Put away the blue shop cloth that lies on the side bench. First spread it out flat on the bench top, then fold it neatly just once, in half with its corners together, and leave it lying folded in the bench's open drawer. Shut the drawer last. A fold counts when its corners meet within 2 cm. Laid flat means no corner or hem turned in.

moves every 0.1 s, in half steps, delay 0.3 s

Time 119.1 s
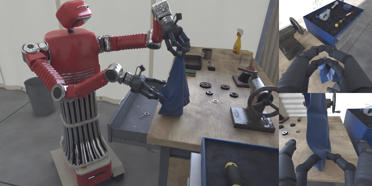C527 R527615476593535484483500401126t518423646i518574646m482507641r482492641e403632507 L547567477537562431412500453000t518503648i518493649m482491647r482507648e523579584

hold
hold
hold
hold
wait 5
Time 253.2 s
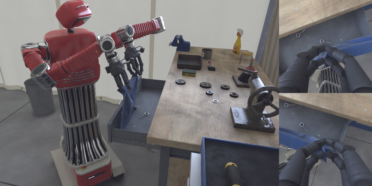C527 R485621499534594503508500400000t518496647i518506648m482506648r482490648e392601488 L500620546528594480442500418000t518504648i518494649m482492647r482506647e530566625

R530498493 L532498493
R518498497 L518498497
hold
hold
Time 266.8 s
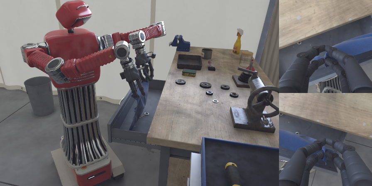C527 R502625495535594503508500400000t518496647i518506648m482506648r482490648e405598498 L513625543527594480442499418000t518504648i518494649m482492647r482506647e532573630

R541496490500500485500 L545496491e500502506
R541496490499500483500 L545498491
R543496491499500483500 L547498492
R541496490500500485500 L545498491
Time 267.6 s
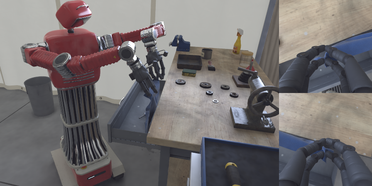C527 R519621491550586504508500400000t518496647i518506648m482506648r482490648e412594505 L531622539527594481442500418000t518504648i518494649m482492647r482506647e532573631

R499496502
hold
hold
L499498502
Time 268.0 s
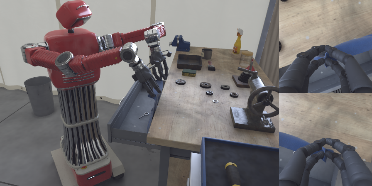C527 R522621490554584504508500400000t518496647i518506648m482506648r482490648e414593508 L534622539527594480442500418000t518504648i518494649m482492647r482506647e532574631

hold
hold
hold
hold
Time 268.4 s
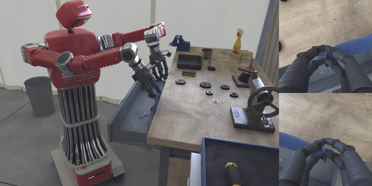C527 R522621490554584504508500400000t518496647i518506648m482506648r482490648e414593508 L534622539527594480442500418000t518504648i518494649m482492647r482506647e532574631

hold
hold
hold
hold
hold
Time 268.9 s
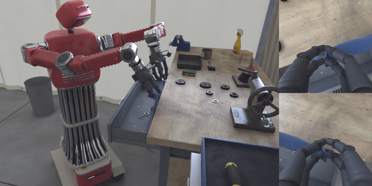C527 R522621490554584504508500400000t518496647i518506648m482506648r482490648e414593508 L534622539527594480442500418000t518504648i518494649m482492647r482506647e532574631

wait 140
R496480501501500498500 L495480503
R491460503 L491460503
R484434503499502496500 L486434504
R481418507500502494500 L484420505501502498500e491468495
R482410505500504494500 L484410505e487460494
R486410504501504492500e486460491 L486410504501500498500
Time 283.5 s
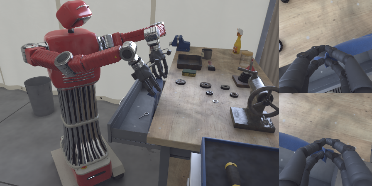C527 R521618490555584504507500400000t518496647i518506648m482506648r482490648e413592507 L534618539527594480442499418000t518504648i518494649m482492647r482506647e532573631

R497418501500504481500e481476481 L499418502499500497500
R510430495501506471500 L516430497496500494500
R526450492500506466500 L532448493496500494500
R537470491499508464500 L545468491496500494500
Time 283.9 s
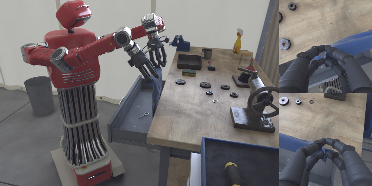C527 R518600491559581503505500400000t518496647i518506648m482506648r482490648e410585504 L531601539528594480442500419000t518504648i518494649m482492647r482506647e529565629

R545488491499508464500 L551486491496500494500
R548498488498508466500 L556498489496500492500
R550502487498508468500 L554502488496500492500
R552504489496508465500 L556502489496500492500
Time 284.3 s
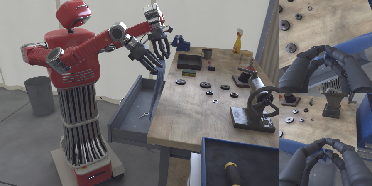C527 R524589489576565500500499400000t518496647i518506648m482506648r482490648e407587500 L537590538531592477442500419000t518504648i518494649m482492647r482506647e528562628

R549506491496508465500 L556502491496500494500
R545504489497508470500 L551504491496500494500
R537504491499506477500 L542502493496500494500
R526500498499504483500 L527498496
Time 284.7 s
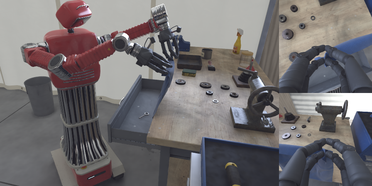C527 R535589486589545494494499400000t518496647i518506648m482506648r482490648e408595501 L549590535535590475442500419000t518504648i518494649m482492647r482506647e529564627

R511500497499502489500 L511496499499500497500
R502496501 L502496501
L499498502
hold
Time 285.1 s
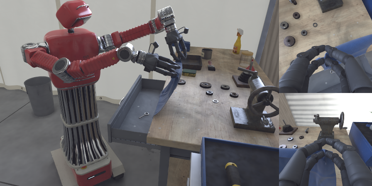C527 R543590484595529490489500401000t518496647i518506648m482506648r482490648e411600504 L558591533538589473442500419000t518504648i518494649m482492647r482506647e530565626

hold
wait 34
R506500500499502496500 L513500498499500497500
R515506499499504491500 L529504495497500497500
R522516497497506489500 L538514493497500497500
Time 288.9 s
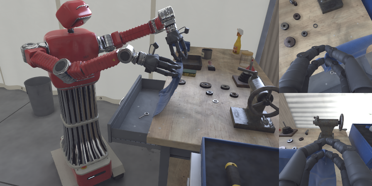C527 R544590484596527490489500401000t518496647i518506648m482506648r482490648e411601505 L558591533538588473442500419000t518504648i518494649m482492647r482506647e530565626

R522524497497506489500 L540522492497500497500
R520540498499504491500 L536538493
R515556499499504496500e506526513 L529554495e506518502
R511568497e503530509 L520566496e509520505
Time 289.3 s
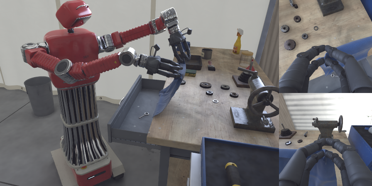C527 R546592483597522487487500401000t518496647i518506648m482506648r482490648e413602507 L563593532540587471442500419000t518504648i518494649m482492647r482506647e530566626

R506564500e501530509 L511566497500500500500e507522504
R499566502e496536505 L497566503503500503500
R491560503501500504500e490534497 L484560505504500506500
R480554504501496515500 L468554509504500506500
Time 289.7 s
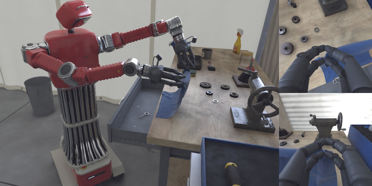C527 R550603482597518484484500401000t518496647i518506648m482506648r482490648e414608510 L570604530540587471442500419000t518504648i518494649m482492647r482506647e531570626

R470544507502490526500 L458550512504500506500
R463540509503488530500 L451546514504500508500
R463538509505486531500 L450544513504500508500
R465538510503486530500 L452540512506500508500
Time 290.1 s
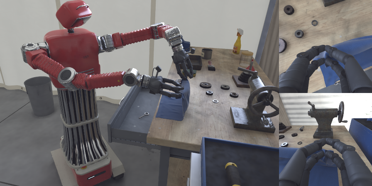C527 R549617483596523485485500401000t518496647i518506648m482506648r482490648e413614509 L567618530538589474442500418000t518504648i518494649m482492647r482506647e532574627

R470530509502488528500 L456536511507500511500
R477522507501492521500 L468524509505500510500
R482516505501494517500 L477516507504500508500
L488506505
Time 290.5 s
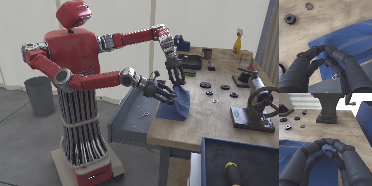C527 R541626485590544495495500400000t518496647i518506648m482506648r482490648e409614505 L557628533533591477442500418000t518504648i518494649m482492647r482506647e533577629

L495500503502500501500
hold
hold
hold
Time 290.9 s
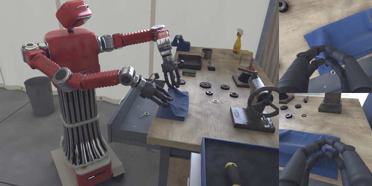C527 R537631485584554499499500400000t518496647i518506648m482506648r482490648e409612504 L552633534528594480442500418000t518504648i518494649m482492647r482506647e533578628

hold
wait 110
R492506504500496506500 L490504505
R484514505500494513500 L479512508
R479520508501494517500 L469520511
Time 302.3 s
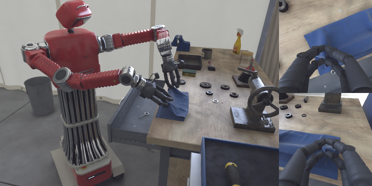C527 R538631486584554499499500400000t518496647i518506648m482506648r482490648e409612504 L552633534528594480442500418000t518504648i518494649m482492647r482506647e533578628

R476522509500494519500 L467522512501500503500
R484522512500494515500 L474522508
R490520511 L483520501
R496520513 L488520492
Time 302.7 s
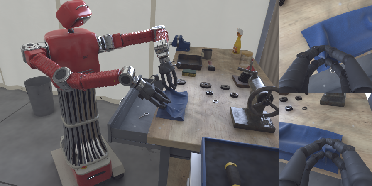C527 R534635487579562502503500400000t518496647i518506648m482506648r482490648e409612504 L547636535528594480442500418000t518504648i518494649m482492647r482506647e533579629

R498518512 L489520488
R499516510 L492518491
R499512504 L496514499e499496496
R496506494 L499508510e499498508
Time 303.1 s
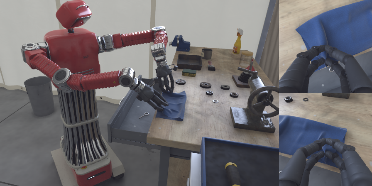C527 R532640489576565504505500400000t518496647i518506648m482506648r482490648e409613504 L544641535527594481442500418000t518504648i518494649m482492647r482506647e534581629

R494502487 L501500517
R495498488
hold
hold
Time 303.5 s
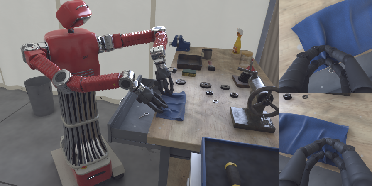C527 R532643489576565504505500400000t518496647i518506648m482506648r482490648e408615504 L543644535527594481442500418000t518504648i518494649m482492647r482506647e534580628

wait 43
R499498502 L499498502
R499500502t500511493i500481489m500482490r500519490 L499500504t500488493i500520488m500517491r500483490
R498500499t500495498i500499496m500500496r500503496 L501500504t500504497i500501495m500501496r500500496
R497498497t500483500i500514499m500515499r500489499 L500500506t500517499i500485498m500487499r500514499
R497498495t500482500i500518500m500518500r500485500 L500498506t500518500i500482499m500483500r500517500
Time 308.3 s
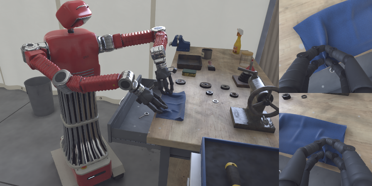C527 R532643487576565504505500400000t518496647i518506648m482506648r482490648e408615504 L543644536527594481442500418000t518504648i518494649m482492647r482506647e534581629

R497496495m500517501r500485501 L500496506m500484502r500517501
R499496497t500494500m500508500r500492500 L500496506r500514501
R499496497r500497500 L500498506m500497501r500510501
R499496497 L500498506
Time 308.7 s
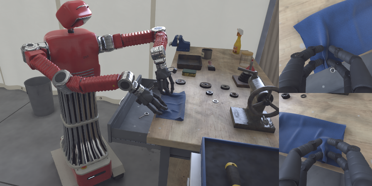C527 R531643487575565504505500400018t518482647i518516646m482516646r482483646e408615504 L544645537527594481442500418018t518518647i518484646m482483645r482515646e534581630

R497496497r500501500 L500498506
R497498495 L502498507r500502500
Lr500501500
R499496497 L500498506r500499500
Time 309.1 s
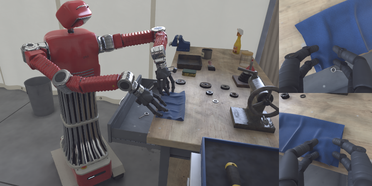C527 R531643486575565504505500400032t518476647i518524647m482524646r482475647e408615504 L544644538527594481442500418031t518524647i518476646m482476646r482528646e534582631

R499496497 L500498506r500497500
R499496497 Lr500496500
Lr500496500
Lr500496500
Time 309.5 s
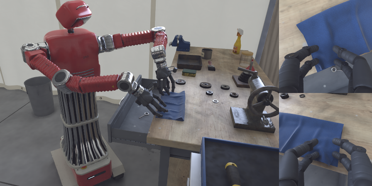C527 R531643485576565504505500400032t518476647i518524647m482524646r482476646e408615504 L544644539527594481442500418031t518524647i518476646m482476647r482530646e534582632

L499498502
Lr500497500
hold
hold
R499488502 L501488503
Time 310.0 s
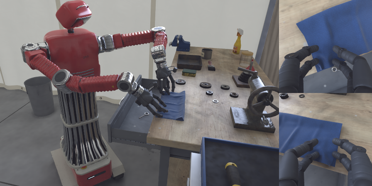C527 R531643484576565504505500400032t518476647i518524647m482524646r482476646e408615504 L544644539527594481442500418031t518524647i518476646m482476647r482524646e534582632

R499476502499500502500 L501478503
R499464502 L504466501499502497500
R499460502e503474497 L504462501r500501500
R499464502e501478496 L504464501
R498470499e497484497 L501470503
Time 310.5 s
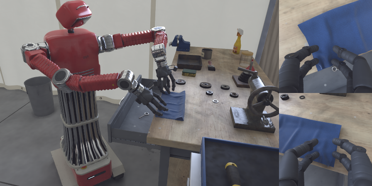C527 R531640484575566504505500400032t518476647i518524647m482524646r482476646e408613504 L545642539527594481442500418031t518524647i518476646m482476647r482523646e534582633

R497482501 L499482502
hold
hold
hold
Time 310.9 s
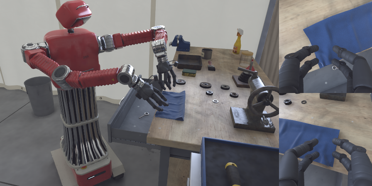C527 R531634484575566504505500400032t518476647i518524647m482524646r482476646e409609503 L545636540528594480442500419031t518524647i518476646m482476647r482524647e533580633

R502514507501504498500t500498500i500502500m500501500r500498500 L496514499500494500500t500502500i500498500m500499500r500502500
R502530513501506498500 L495528496500490500500
R502536513500506500500t500499500i500501500 L495534496500490500500r500501500
R501530509 L496528499500492500500
R500522506 L496522501
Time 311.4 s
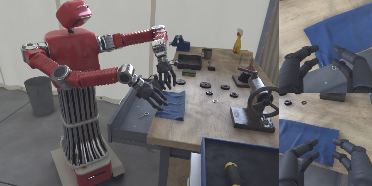C527 R531635485575566503504500400033t518476647i518524647m482524646r482476646e408609503 L545636539528594480443500418032t518524647i518476646m482476647r482524647e533580633

R499518504 L497518501500498500500
R497512501
hold
hold
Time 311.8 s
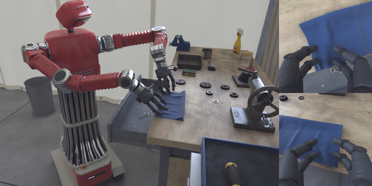C527 R532642486575566501501500400035t518474647i518526647m482525646r482474647e408614504 L545643539529594482448500415035t518526647i518475646m482475647r482526647e534582631

hold
Rt500504500i500496500m500497500r500503500 Lt500496500i500503500m500504500r500497500
Rt500505500i500494500m500496500r500504500 Lt500494500i500505500m500505500r500495500
Rt500505500m500496500r500504500 Lt500494500m500505500
Rt500505500i500494500m500496500r500505500 Lt500494500i500505500m500505500r500495500
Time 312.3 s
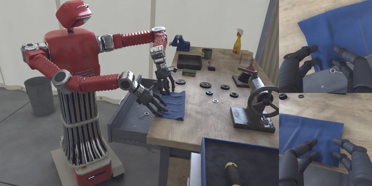C527 R532643486575566501501500400035t518475647i518525647m482525646r482475646e408615504 L544644539529594483448500414035t518525647i518475646m482475647r482525646e534582630

Rt500505500i500494500m500496500r500505500 Lt500494500i500505500m500505500r500495500
Rt500505500i500494500m500496500r500505500 Lt500494500i500505500m500505500r500495500
Rt500505500i500494500m500496500r500506500 Lt500494500i500505500m500505500r500495500
Rt500505500i500494500m500496501r500506500 Lt500494500i500505500m500505500r500494500
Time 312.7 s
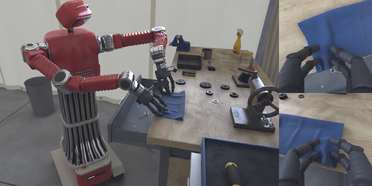C527 R532643487575566501501500400021t518482647i518519647m482521646r482477647e408615504 L544644539529594482448500414021t518517647i518480646m482480647r482522647e534582630

Rt500505500i500494500m500496501r500507500 Lt500494500i500505500m500505500r500494500
Rt500505500i500494500m500495500r500507499 Lt500494500i500505500m500505500r500493499
Rt500505500i500494500m500493500r500508499 L501502503t500494500i500505500m500505500r500496499
Rt500505500i500494500m500493500r500508499 Lt500494500i500505500m500505500r500498499
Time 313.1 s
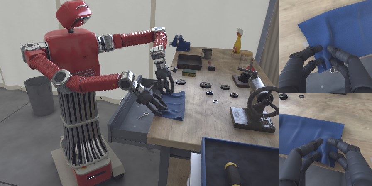C527 R531643487575566501502500400007t518488647i518511647m482517647r482479648e408615504 L544644538529594482448500415007t518510647i518486647m482486647r482519647e534582630

Rt500505500i500494500m500494500r500508499 L501502503t500495500i500505500m500505500
R501502498t500506499i500494499m500493499r500508499 Lt500496499i500506499m500506499
Rt500507499m500493499r500506498 L502504501i500507499m500506500
R502502501i500494498m500494500r500503499 L501504498i500508499m500505500
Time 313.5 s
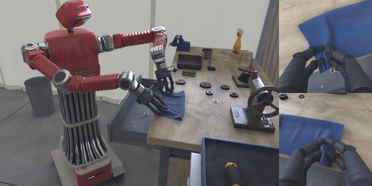C527 R532643487575566501502500400000t518493647i518506648m482510647r482483648e408615504 L544644538529594482448500414000t518504648i518490647m482491647r482518647e534582630

R501502503t500504498m500499499r500505498 L499502497i500508499m500505500r500499500
R501502503t500508496i500486494m500493497r500512496 L499504496t500494498i500507497m500504499r500496499
R501502504t500513493i500479489m500486492r500519493 L499504496t500488494i500515492m500511494r500487495
R501502504t500518490i500472484m500479488r500525489 L499502496t500483491i500523487m500518489r500480492
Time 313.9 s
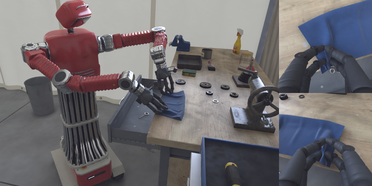C527 R532643487575566501501500400000t518495648i518507649m482503647r482485648e408615504 L544644538529594482448500414000t518504648i518492649m482496647r482518647e534582630

R501502504t500519490i500472484r500524489 L499502497t500482490i500526486m500519489r500479491
R503502505 L499502497m500519489
R502502507t500518491 L499502496
R502502507 L499502496
